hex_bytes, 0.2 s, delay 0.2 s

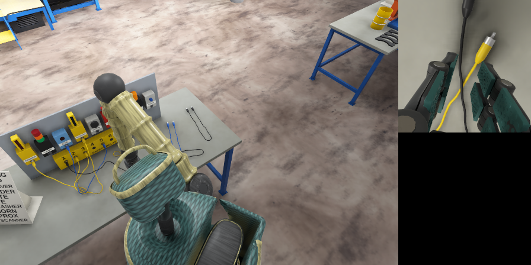R -361 1372 829, 0 100 0, -77 0 -64, 30. Base. Camera 1433, 1 76 65, 100 -1 0

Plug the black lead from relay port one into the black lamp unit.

800800800800800800BBE6D27FE824
